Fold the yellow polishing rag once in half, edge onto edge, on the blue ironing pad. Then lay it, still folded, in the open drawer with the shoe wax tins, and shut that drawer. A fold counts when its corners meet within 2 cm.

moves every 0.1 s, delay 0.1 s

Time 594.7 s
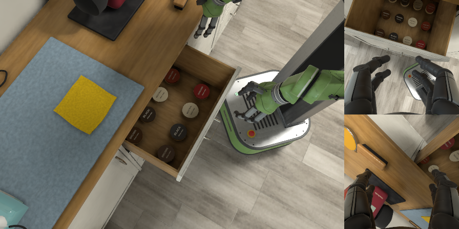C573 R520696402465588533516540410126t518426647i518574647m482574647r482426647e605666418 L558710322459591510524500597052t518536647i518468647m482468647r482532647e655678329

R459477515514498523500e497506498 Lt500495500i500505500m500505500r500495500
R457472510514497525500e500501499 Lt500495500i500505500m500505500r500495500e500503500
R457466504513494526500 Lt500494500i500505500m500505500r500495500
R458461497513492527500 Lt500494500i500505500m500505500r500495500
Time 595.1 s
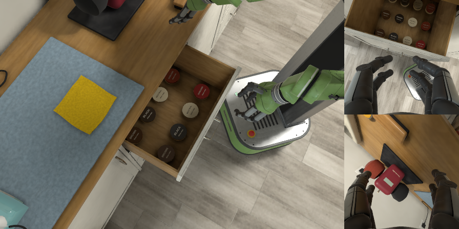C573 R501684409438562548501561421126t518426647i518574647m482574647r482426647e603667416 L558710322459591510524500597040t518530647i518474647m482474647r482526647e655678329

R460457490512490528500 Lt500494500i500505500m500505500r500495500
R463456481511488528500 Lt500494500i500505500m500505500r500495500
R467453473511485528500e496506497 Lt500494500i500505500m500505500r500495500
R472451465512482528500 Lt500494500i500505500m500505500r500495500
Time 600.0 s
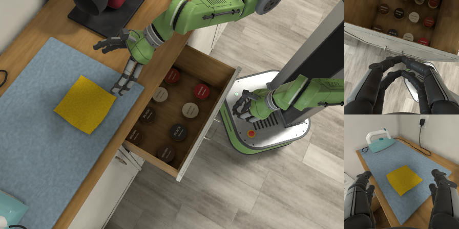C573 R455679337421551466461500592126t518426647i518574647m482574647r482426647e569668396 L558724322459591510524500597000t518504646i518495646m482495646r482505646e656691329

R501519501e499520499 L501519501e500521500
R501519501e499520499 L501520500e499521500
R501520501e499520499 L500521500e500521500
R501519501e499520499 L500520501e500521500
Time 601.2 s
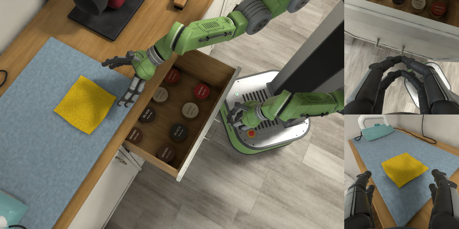C573 R455703337421551466461500592126t518426647i518574647m482574647r482426647e569694396 L558749322459591510524500597000t518504646i518495646m482495646r482505646e655717329

hold
R501501500
hold
R498501499t500505500i500495500m500495500r500505500
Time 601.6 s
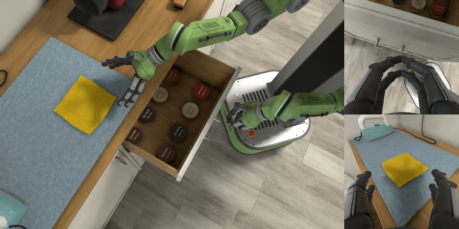C573 R455703337421551466461500592126t518426647i518574647m482574647r482426647e569694396 L558749322459591510524500597000t518504646i518495646m482495646r482505646e655717329

R492503498501499500500t500511500i500490500m500490500r500510500
R484506495501498500500t500511500i500489500m500489500r500511500
R478508491500497500500t500509500i500489500m500489500r500511500
R475510489500497500500t500507500i500489500m500489500r500511500
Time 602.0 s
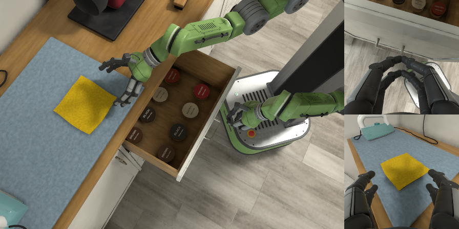C573 R451705336422552465459499591112t518436647i518564647m482564647r482436647e566692395 L558749322459591510524500597000t518504646i518495646m482495646r482505646e655717329

R476512489500496500500t500506500i500489500m500489500r500511500
R481513491t500505500i500489500m500489500r500511500
R487515494t500506500i500489500m500489500r500511500
R492514497500499501500t500507500i500489500m500489500r500511500
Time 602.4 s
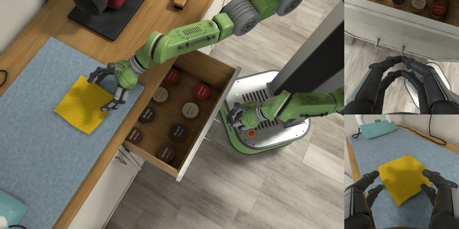C573 R440711331424552462455499589091t518444647i518551647m482551647r482449647e557688392 L558749322459591510524500597000t518504646i518495646m482495646r482505646e655717329

R496511499t500508500i500489500m500489500r500511500
R498507501t500509500i500489500m500489500r500511500
Rt500509500i500488500m500488500r500512500
Rt500509500i500488500m500488500r500512500
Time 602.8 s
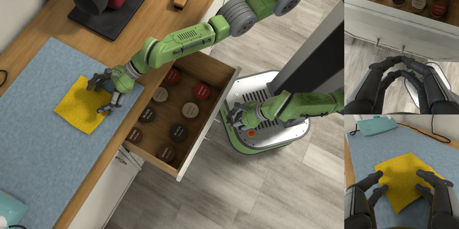C573 R438716330424552461454499589069t518454647i518538647m482538647r482462647e554688391 L558749322459591510524500597000t518504646i518495646m482495646r482505646e655717329

Rt500510500i500487500m500487500r500513500
Rt500512500i500487500m500487500r500513500
Rt500512500i500494500m500494500r500506500
R501500500t500513499i500495499m500495499r500506499
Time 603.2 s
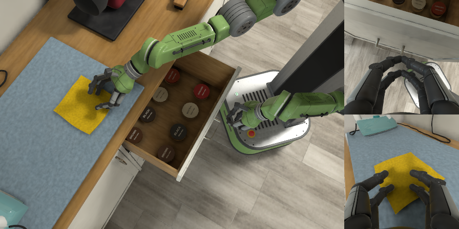C573 R437716330424551461454499589041t518466647i518523647m482524647r482476647e554688391 L558749322459591510524500597000t518504646i518495646m482495646r482505646e655717329

R501501501t500504499i500496499m500496499r500504499
R501502501t500509497i500483494m500483494r500517494
R500503501t500503500i500499500m500499500r500501500
R500504500t500503501
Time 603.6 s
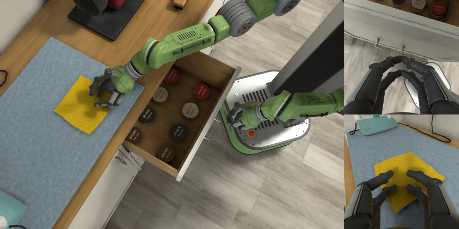C573 R437717330424551461454499589022t518477646i518515645m482516646r482485646e554689391 L558749322459591510524500597000t518504646i518495646m482495646r482505646e655717329

R501504501t500502502
R502505501t500506498i500489496m500490497r500509497
R501507501t500501500i500501501m500504502r500495502
R501499501i500503501m500506502r500493502
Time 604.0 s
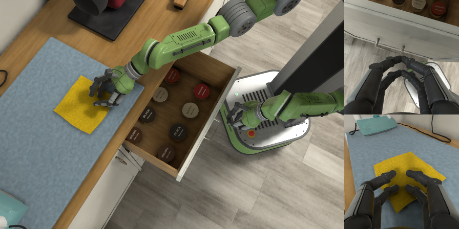C573 R437717330423551461454499589017t518483646i518515646m482514645r482487645e554689391 L559749322459591510524500597000t518504646i518495646m482495646r482505646e655717329

R501499501t500498501m500508502r500491502
Rm500508501r500492502
Rm500506501r500494502
hold
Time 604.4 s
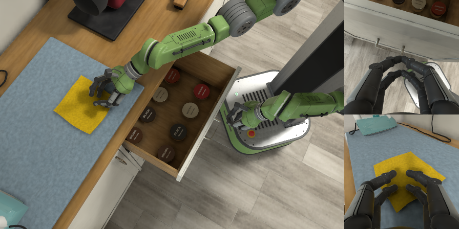C573 R437717330423551461454499589019t518482646i518517647m482517646r482483646e554689391 L558749322459591510524500597000t518504646i518495646m482495646r482505646e655717329

hold
R501502501499500500500m500503501
R502503502m500502501
R505502503500501500500
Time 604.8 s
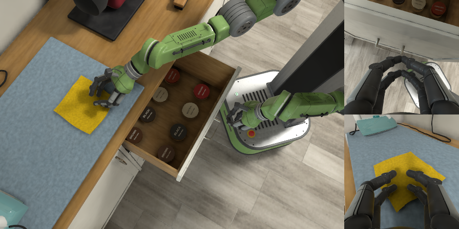C573 R437717330423551461454500589020t518482646i518518647m482520647r482481647e554689391 L558749322459591510524500597000t518504646i518495646m482495646r482505646e655717329

R509502505500502499500m500501501
R515502507500503499500
R519502508500504500500m500500501r500498500
R520502509500505500500
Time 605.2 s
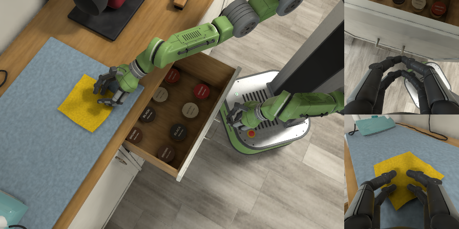C573 R442717332422551463457500590020t518482646i518518647m482520647r482480647e558691392 L558749322459591511524500597000t518504646i518495646m482495646r482505646e655717329

R521503509500505499500r500499500
R521503508501505499500m500500499
R520503507501505500500r500501500
R517504505500504500500
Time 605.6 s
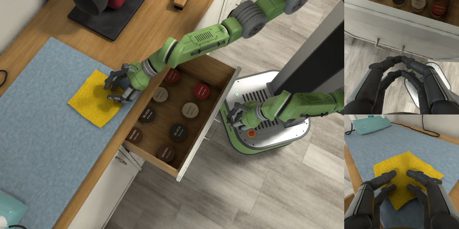C573 R450717336420551469464500593020t518482646i518518647m482519647r482480647e566696394 L558749322459591511524500597000t518504646i518495646m482495646r482505646e655717329

R513504504500503499500
R508503503
hold
Rr500501500
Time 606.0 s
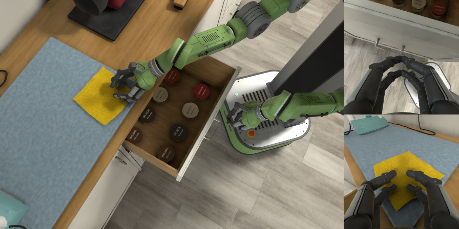C573 R454717337419551472467500595020t518482646i518518647m482519646r482481647e570698395 L558749322459591510524500597000t518504646i518495646m482495646r482505646e655717329

Rm500500501
R502502501
R501496502r500501499
R498489503500499500500
R490485506500494501500m500500499
R483486509499489502500
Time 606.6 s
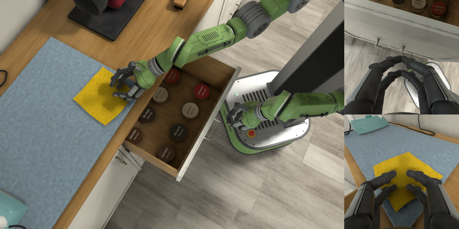C573 R454715337419551471467500594020t518482646i518518647m482518647r482482646e570698395 L558749322459591510524500597000t518504646i518495646m482495646r482505646e655717329

R477491511498485503500
R474496513497483503500
R473499513497483503500
R473499512497482504500
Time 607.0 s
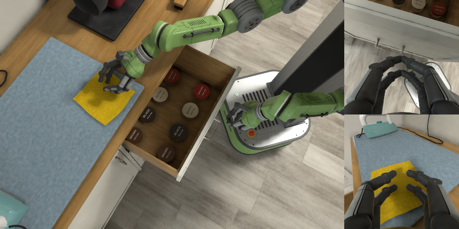C573 R444712341425548454448501586020t518482646i518518647m482518646r482482646e562695400 L558749322459591510524500597000t518504646i518495646m482495646r482505646e655717329

R472498513497482504500
R473498513497483504500
R478498511497485504500
R484497508498489503500
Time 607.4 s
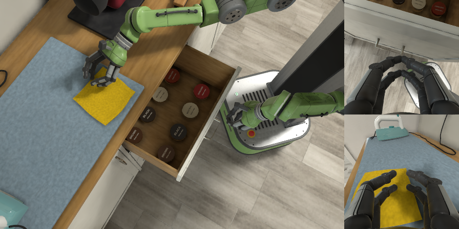C573 R432712345437542435428500569020t518482646i518518647m482518646r482482646e547689405 L558749322459591510524500597000t518504646i518495646m482495646r482505646e655717329

R493497505499494501500
hold
R502499500
hold
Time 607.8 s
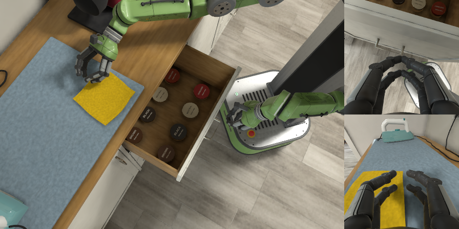C573 R428711348443539427421500561020t518482646i518518647m482518646r482482646e540684408 L558749322459591510524500597000t518504646i518495646m482495646r482505646e655717329

hold
R501502500
R501504500
R501505500
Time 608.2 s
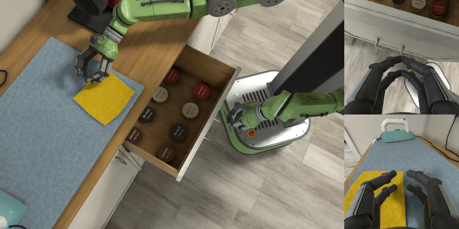C573 R428711348443539427421500561020t518482646i518518647m482518646r482482646e540685408 L558749322459591510524500597000t518504646i518495646m482495646r482505646e655717329

R502504499
R502504499
R502505499
R502505499
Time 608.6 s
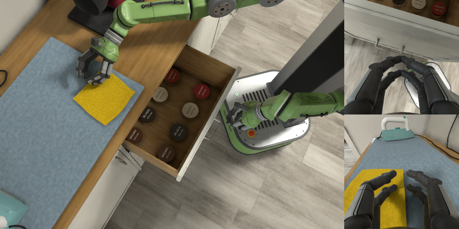C573 R428714347443539427421500561020t518482646i518518647m482518646r482482646e540685408 L558749322459591510524500597000t518504646i518495646m482495646r482505646e655717329

R502504500
R502503500
R502503500
R501503500
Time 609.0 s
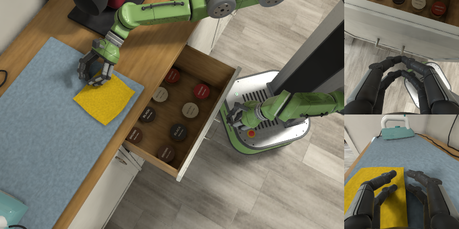C573 R428716347443539427421500561020t518482646i518518647m482518646r482482646e540686407 L558749322459591510524500597000t518504646i518495646m482495646r482505646e655717329

R501504501
R501505501r500500501
R502506501500500500500r500500501
R501499500
